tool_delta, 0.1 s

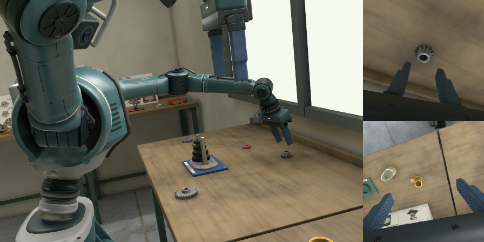R 74 44 572, 0 100 0, -15 0 99, 110. L 316 355 1162, 30 94 15, -44 0 90, 44. Base. Camera 420, -3 20 98, 99 14 0

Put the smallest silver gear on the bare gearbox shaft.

R500500500 L498498500501500501500 B500500500
